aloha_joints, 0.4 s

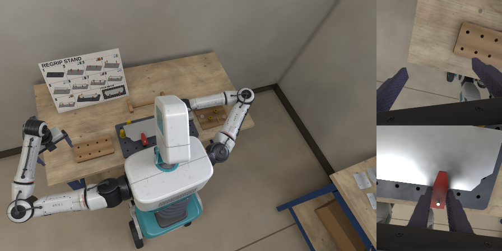R joints 110 53 -111 133 -84 79 -100, 325 -196 57, 0 0 -100, -5 -100 0, 27. L joints 60 80 -33 113 96 -116 52, 354 422 169, 1 0 -100, 35 -94 0, 128. Torso joints 353. Base. Camera -234 197 1328, 39 -32 -87, -40 -90 15
[1.041, 1.400, -0.581, 1.965, 1.674, -2.027, 0.907, 1.00, 1.928, 0.930, -1.935, 2.327, -1.468, 1.374, -1.743, 0.21, 0.353, 0.000, 0.000, 0.000]

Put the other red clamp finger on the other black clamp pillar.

[1.042, 1.400, -0.581, 1.965, 1.674, -2.028, 0.907, 1.00, 1.928, 0.931, -1.935, 2.328, -1.469, 1.373, -1.742, 0.35, 0.353, 0.000, 0.000, 0.000]
